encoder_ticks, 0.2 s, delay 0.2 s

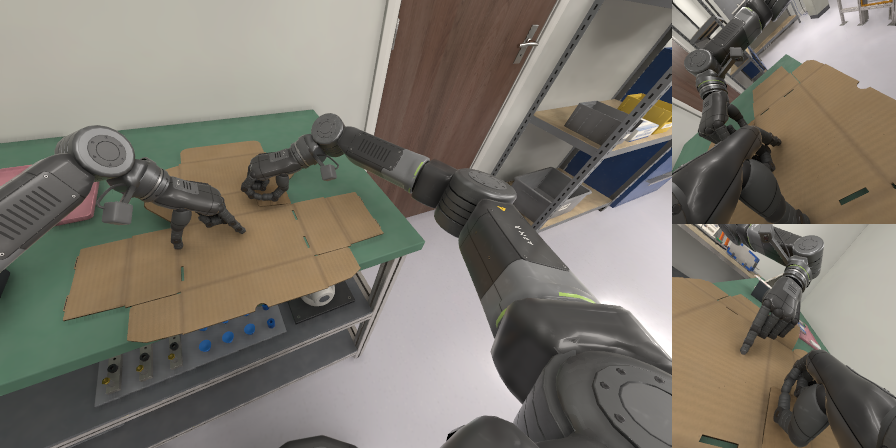R joints 83 42 -73 66 126 -57 -65, 630 -174 9, 11 32 -94, 30 89 34, 0, tips 18 38 103, 20 51 104, 7 44 67, -10 41 60, -22 40 55. L joints 88 10 -73 62 100 -73 -50, 565 -52 12, 0 1 -100, 11 99 1, 72, tips 15 12 122, 16 -106 124, 6 -44 74, -9 -40 66, -21 -39 60. Torso joints 180. Base. Head -32 38. Camera 148 -46 443, 56 -41 -72, -52 -85 9
2989,2530,1218,2804,3476,1402,1307,0,18,38,103,20,51,104,7,44,67,-10,41,60,-22,40,55,3055,2165,1216,2753,3190,1218,1482,72,15,12,122,16,-106,124,6,-44,74,-9,-40,66,-21,-39,60,180,0,0,2048,1688,2480

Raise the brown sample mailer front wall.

2988,2530,1220,2802,3478,1401,1306,4,18,33,109,19,58,108,6,44,73,-10,41,65,-21,39,59,3051,2159,1205,2747,3181,1219,1483,57,14,8,123,15,-105,124,6,-44,74,-10,-40,66,-21,-39,60,180,0,0,2048,1688,2480
